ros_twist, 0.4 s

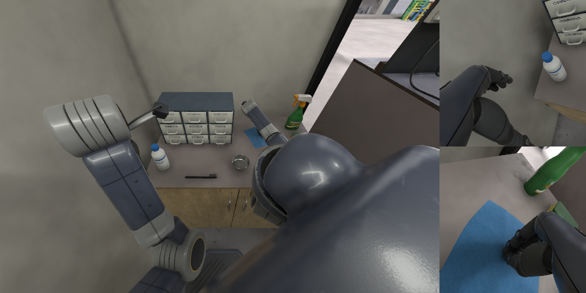R 366 -680 15, -3 2 -100, -43 -90 0, 0, tips 15 44 123, 22 51 125, 4 49 124, -13 49 122, -28 50 109. L 423 -61 281, 0 0 -100, -100 0 0, 96, tips 15 12 123, 21 -106 124, 4 -106 125, -13 -107 122, -28 -104 102. Head -45 48. Camera 88 -58 614, 47 -47 -75, -71 -71 0

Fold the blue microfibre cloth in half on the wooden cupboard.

right_twist: {linear: {x: 0.000, y: -0.004, z: 0.007}, angular: {x: 0.00, y: 0.00, z: 0.00}}
right_gripper: {position: 0.000}
right_thumb: {thumb_x: 0.003, thumb_y: 0.020, thumb_z: -0.016}
right_index: {index_x: -0.002, index_y: -0.012, index_z: -0.008}
right_middle: {middle_x: 0.001, middle_y: -0.005, middle_z: -0.003}
right_ring: {ring_x: 0.000, ring_y: 0.000, ring_z: 0.000}
right_little: {little_x: 0.000, little_y: 0.000, little_z: 0.000}
left_twist: {linear: {x: 0.000, y: 0.000, z: 0.000}, angular: {x: 0.00, y: 0.00, z: 0.00}}
left_gripper: {position: 0.096}
left_thumb: {thumb_x: 0.000, thumb_y: 0.000, thumb_z: 0.000}
left_index: {index_x: 0.000, index_y: 0.000, index_z: 0.000}
left_middle: {middle_x: 0.000, middle_y: 0.000, middle_z: 0.000}
left_ring: {ring_x: 0.000, ring_y: 0.000, ring_z: 0.000}
left_little: {little_x: 0.000, little_y: 0.000, little_z: 0.000}
head: {pan: 0.00, tilt: 0.00}
